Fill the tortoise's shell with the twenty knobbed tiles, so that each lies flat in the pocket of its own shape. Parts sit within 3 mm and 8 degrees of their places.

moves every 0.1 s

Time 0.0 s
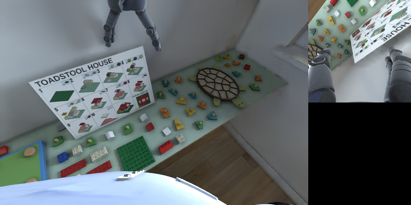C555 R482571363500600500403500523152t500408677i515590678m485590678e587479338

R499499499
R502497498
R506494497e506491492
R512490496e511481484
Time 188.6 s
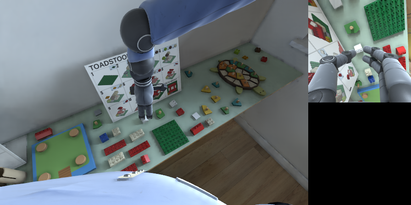C555 R489632329500600499506499400017t500479677i515519678m485519678e587507351

R460500478
R459499478500500500500
R458499478e453501504
R458499478
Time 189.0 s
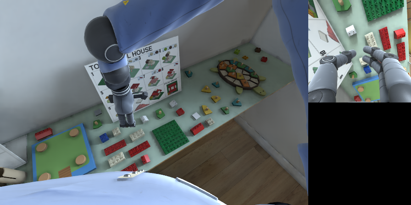C555 R472632320500600499506499400017t500479677i515519678m485519678e566508354

R458499479
R457500481
R456501484500501500500
R455501486
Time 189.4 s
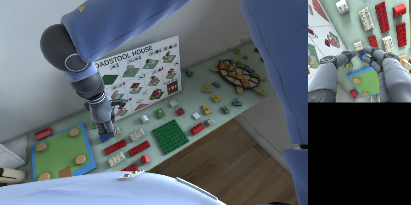C555 R454632312500600499505499400017t500479677i515519678m485519678e545509354

R455501490e458502495
R456501499
R461501510
R470503524501500501500
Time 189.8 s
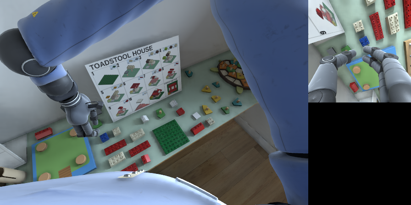C555 R436633312501600498505498400017t500479677i515519678m485519678e528510352

R479505531
R486509527
R491512518
R496512509
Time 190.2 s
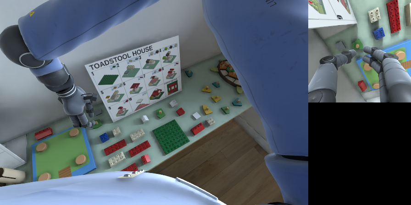C555 R429637323501600499505498400017t500479677i515519678m485519678e525513352

R499510503
R500507500
R501505500
R501503499
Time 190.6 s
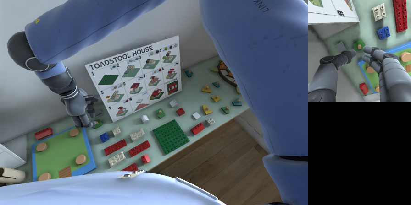C555 R428640324500600499505499400017t500479677i515519678m485519678e524515353

R501502499
hold
R500499499
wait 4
R501500499
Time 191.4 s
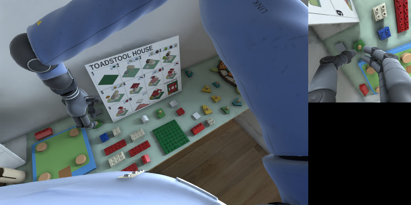C555 R428641324500600499505499400017t500479677i515519678m485519678e524515353

R502500499
hold
hold
hold
